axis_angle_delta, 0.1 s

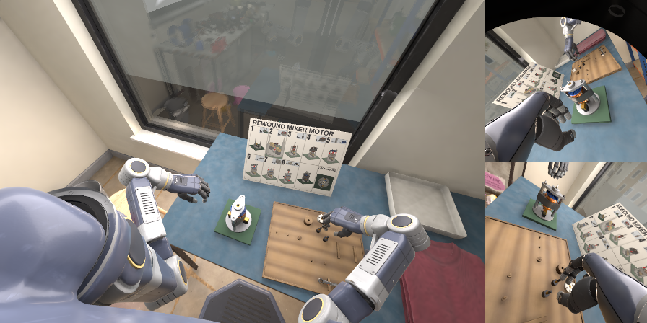R 430 -197 94, 2 0 -100, 44 90 1, 19, tips 15 29 125, 23 63 125, 6 64 125, -10 40 66, -22 39 59. L 350 286 154, 10 -18 -98, -46 87 -21, 19, tips 15 -30 125, 21 -64 125, 4 -65 126, -12 -65 122, -28 -67 109. Base. Camera 105 28 764, 60 22 -77, 34 -94 0

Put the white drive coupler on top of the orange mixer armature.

right position: 2.5 0.6 0.1; rotation: -0.03 0.07 1.00 8.5; gripper: 1.9; thumb: 0.0 -0.1 0.0; index: 0.0 0.0 0.0; middle: 0.0 0.0 0.0; ring: 0.0 0.0 0.0; little: 0.0 0.0 -0.1
left position: 0.0 0.0 0.0; thumb: 0.0 0.0 0.0; index: 0.0 0.0 0.0; middle: 0.0 0.0 0.1; ring: 0.0 0.0 0.0; little: 0.0 0.0 0.0
base: 0.0 0.0 0.0
